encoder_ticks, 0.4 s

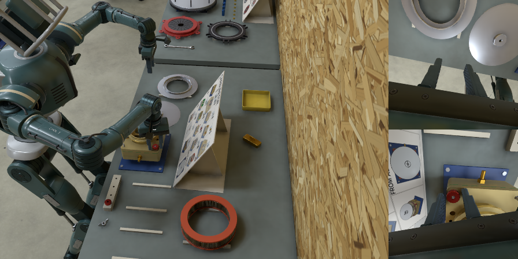R joints 87 28 -92 95 -93 87 -40, 470 -91 934, 0 0 -100, -96 -29 0, 32. L joints 70 79 -66 118 89 -96 38, 372 361 981, 0 0 -100, 0 -100 0, 43. Torso joints 401. Base. Camera 743 -1135 2019, -8 72 -68, 99 10 -1
3039,2369,998,3124,994,3034,1590,32,2848,2944,1302,3390,3062,951,2482,43,401,0,0,2048

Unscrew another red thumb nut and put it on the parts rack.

3027,2371,1012,3126,983,3041,2136,32,2861,2945,1286,3390,3063,955,2482,43,402,0,0,2048
